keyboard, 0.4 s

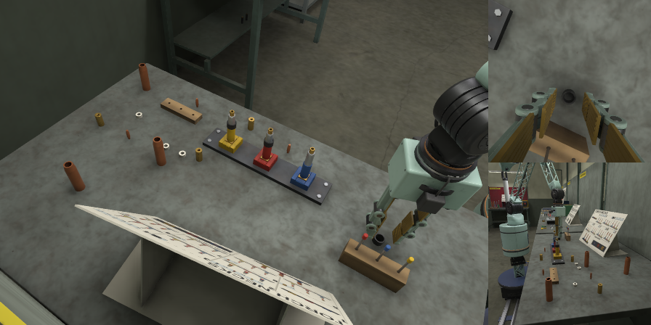R 355 647 369, 0 100 1, 98 0 -21, 45. Base. Camera 699, 5 76 65, 100 -6 0

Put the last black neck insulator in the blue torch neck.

> f4
